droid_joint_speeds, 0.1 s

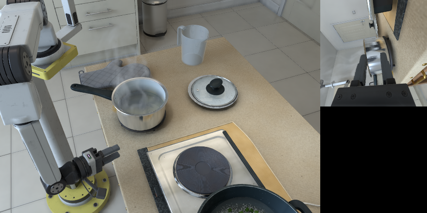R joints 52 78 96 67 86 97, 438 -137 80, 49 86 -11, -8 -9 -99, 24. Camera 769 -532 783, -29 64 -71, 91 42 0

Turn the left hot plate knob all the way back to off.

[-0.12, 0.16, -0.64, 0.44, -0.11, 0.95, 0.64]
